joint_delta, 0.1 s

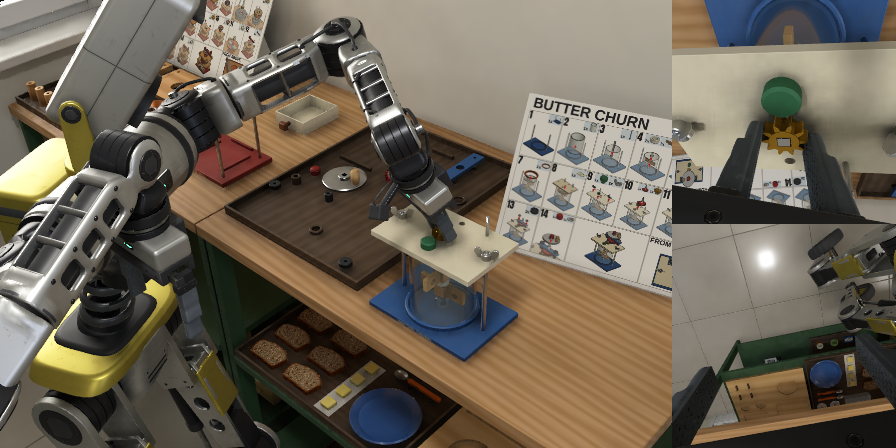R joints 117 56 -70 130 -49 111 -162, 249 -198 332, 0 0 -100, -91 41 0, 110. L joints 111 43 -109 105 81 -89 108, 487 240 187, 26 29 -92, -74 67 0, 33. Torso joints 436. Base. Camera 756 -806 970, -33 75 -58, 93 35 -7

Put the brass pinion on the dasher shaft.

L497502499503496504502494 B500500500
